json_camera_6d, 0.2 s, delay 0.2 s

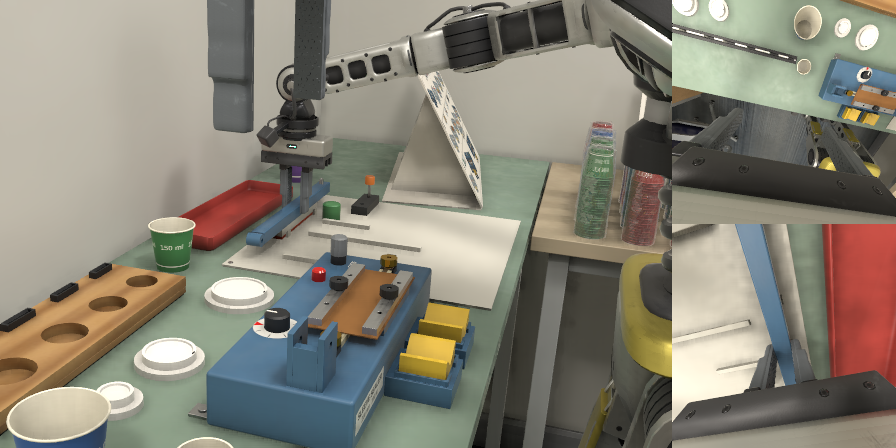R -69 -33 1342, -4 95 32, -95 -14 29, 21. L -37 -80 477, -4 95 32, 31 -29 90, 110. Base. Camera 1261, 4 -95 -32
{"right": {"position": [-0.069, -0.033, 1.342], "rotation": [-0.314, 0.291, -0.904, -0.948, -0.136, 0.286], "gripper": 0.021}, "left": {"position": [-0.037, -0.080, 0.477], "rotation": [-0.950, -0.136, 0.281, 0.309, -0.294, 0.905], "gripper": 0.110}, "base": [0.000, 0.000, 0.000]}

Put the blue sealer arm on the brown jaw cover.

{"right": {"position": [-0.064, -0.079, 1.313], "rotation": [-0.314, 0.291, -0.904, -0.949, -0.136, 0.286], "gripper": 0.000}, "left": {"position": [-0.037, -0.080, 0.477], "rotation": [-0.950, -0.136, 0.281, 0.309, -0.294, 0.905], "gripper": 0.110}, "base": [0.000, 0.000, 0.000]}
